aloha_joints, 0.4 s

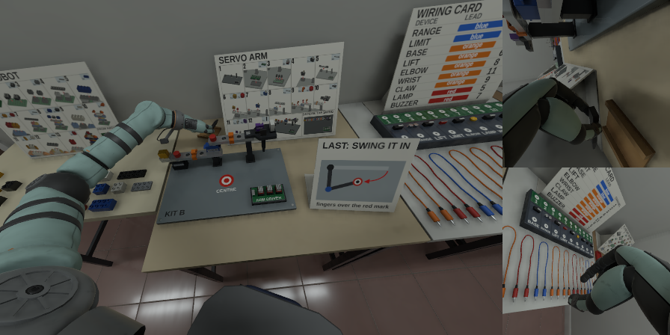R joints 154 97 -117 121 -137 108 -155, 482 -369 1087, -5 -29 -96, 95 -32 5, 12, tips 13 22 105, 13 57 106, 6 36 62. L joints 46 68 -25 77 129 -59 -95, 646 365 842, 71 -3 -71, 1 100 -3, 5, tips 13 -27 104, 14 -53 105, 6 -37 53. Torso joints 157. Base. Head 17 39. Camera 199 26 1261, 57 23 -79, 29 -96 -7
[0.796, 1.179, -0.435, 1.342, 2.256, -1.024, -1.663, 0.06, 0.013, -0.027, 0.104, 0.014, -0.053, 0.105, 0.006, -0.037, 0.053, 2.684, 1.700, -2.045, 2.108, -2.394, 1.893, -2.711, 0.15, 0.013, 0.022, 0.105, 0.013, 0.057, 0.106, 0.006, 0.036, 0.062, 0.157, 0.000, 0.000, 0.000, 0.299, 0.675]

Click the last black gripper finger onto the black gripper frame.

[0.896, 1.246, -0.495, 1.369, 2.269, -1.105, -1.459, 0.00, 0.014, -0.037, 0.101, 0.015, -0.044, 0.102, 0.006, -0.037, 0.053, 2.684, 1.701, -2.045, 2.108, -2.394, 1.892, -2.711, 0.15, 0.013, 0.022, 0.105, 0.013, 0.057, 0.105, 0.006, 0.036, 0.062, 0.157, 0.000, 0.000, 0.000, 0.298, 0.675]
